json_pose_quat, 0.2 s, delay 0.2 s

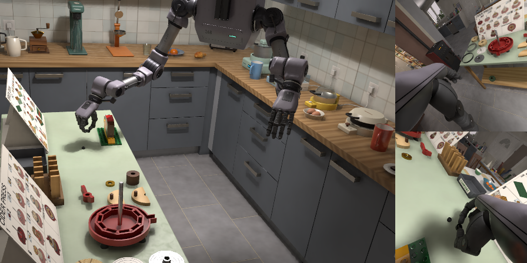R 523 -429 908, 0 0 -100, 98 -18 0, 3, tips 16 32 108, 22 56 110, 5 44 64, -12 42 57, -28 39 52. L 593 425 1179, 0 0 -100, -100 0 0, 96, tips 15 12 123, 26 -105 124, 5 -106 125, -16 -106 122, -40 -102 103. Base. Camera 1962 668 1730, -85 -33 -40, -40 91 10
{"right": {"position": [0.523, -0.429, 0.908], "rotation": [0.001, -0.769, -0.639, 0.001], "gripper": 0.003, "thumb": [0.016, 0.032, 0.108], "index": [0.022, 0.056, 0.110], "middle": [0.005, 0.044, 0.064], "ring": [-0.012, 0.042, 0.057], "little": [-0.028, 0.039, 0.052]}, "left": {"position": [0.593, 0.425, 1.179], "rotation": [0.000, -0.707, 0.707, 0.000], "gripper": 0.096, "thumb": [0.015, 0.012, 0.123], "index": [0.026, -0.105, 0.124], "middle": [0.005, -0.106, 0.125], "ring": [-0.016, -0.106, 0.122], "little": [-0.040, -0.102, 0.103]}, "base": [0.000, 0.000, 0.000]}

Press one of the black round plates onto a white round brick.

{"right": {"position": [0.517, -0.429, 0.928], "rotation": [0.001, -0.764, -0.646, 0.001], "gripper": 0.000, "thumb": [0.016, 0.037, 0.106], "index": [0.022, 0.052, 0.108], "ring": [-0.011, 0.041, 0.058], "little": [-0.027, 0.038, 0.053]}}
